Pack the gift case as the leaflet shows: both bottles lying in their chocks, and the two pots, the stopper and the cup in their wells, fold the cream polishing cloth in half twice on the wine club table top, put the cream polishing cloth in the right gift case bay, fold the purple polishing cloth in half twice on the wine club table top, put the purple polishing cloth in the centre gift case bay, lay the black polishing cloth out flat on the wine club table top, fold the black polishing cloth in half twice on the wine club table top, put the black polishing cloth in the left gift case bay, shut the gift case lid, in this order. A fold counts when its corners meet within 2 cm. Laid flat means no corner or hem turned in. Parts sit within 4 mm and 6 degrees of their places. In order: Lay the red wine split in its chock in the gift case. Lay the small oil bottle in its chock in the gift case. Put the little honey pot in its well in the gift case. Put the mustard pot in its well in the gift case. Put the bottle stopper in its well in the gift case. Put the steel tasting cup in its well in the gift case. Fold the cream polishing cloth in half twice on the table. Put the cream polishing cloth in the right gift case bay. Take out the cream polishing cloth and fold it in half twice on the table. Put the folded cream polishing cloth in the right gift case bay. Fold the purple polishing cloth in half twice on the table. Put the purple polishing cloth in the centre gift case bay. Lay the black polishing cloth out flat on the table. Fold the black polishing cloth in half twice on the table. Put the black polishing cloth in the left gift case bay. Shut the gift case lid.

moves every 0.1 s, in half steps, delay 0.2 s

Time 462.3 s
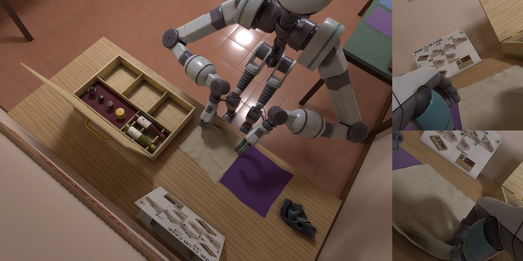C566 R541839409500600499444499417000t521545654i530563655m505559654e489800526 L587823370470594485558531575061t521482653i530401654m506402654e733798388

R496464501492502503500
R496464501488500504500
R491466502486500505500
R492470503485500503500e491486521
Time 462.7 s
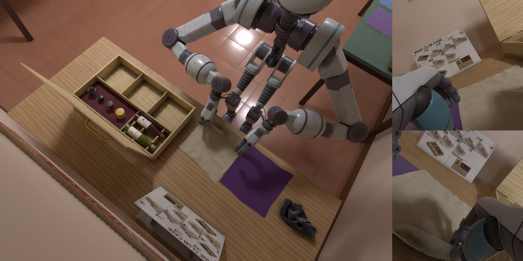C566 R541833409497600494444494418000t521545654i530563655m505559654e488799526 L587823370470594485558531575061t521482653i530401654m506402654e733798388

R494476502487500502500
R497484500491500502500
R500494500496500501500
hold
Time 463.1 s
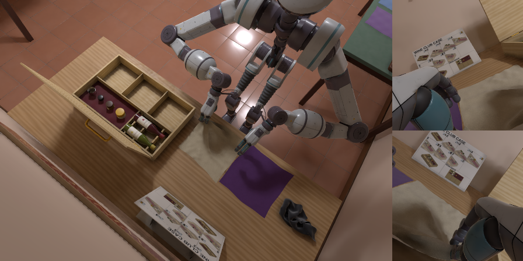C566 R539827409495599485444484419000t521545654i530563655m505559654e487797530 L587823370470594485558531575061t521482653i530401654m506402654e733798388

hold
hold
hold
hold
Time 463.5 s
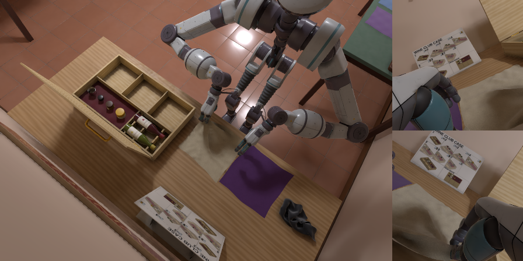C566 R539826409494598483444482419000t521545654i530563655m505559654e487797531 L587823370470594485558531575061t521482653i530401654m506402654e733798388

hold
R498496497 L496496495
R492492493500502500500 L492490489
R489488488 L487482482
R488486487500504500500 L485478479
R488484487 L482476476
